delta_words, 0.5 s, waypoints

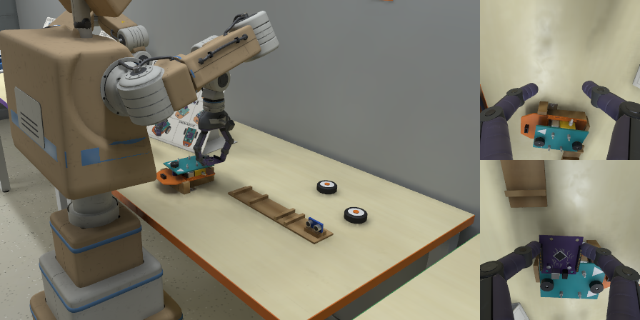R -69 507 1232, -1 100 2, -81 0 -58, 46, tips 0 -31 145, 0 32 146. L -288 507 1433, 10 99 -9, 66 0 75, 54, tips 0 36 146, 0 -35 146. Base. Camera 613, 0 38 92, 100 -1 0

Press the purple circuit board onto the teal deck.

R left 68 down 7 away 50 tipaway 3 cw 1 tipleft 3 close 15t500533487i500452477 L right 0 tipaway 0 open 1t500499500i500500500
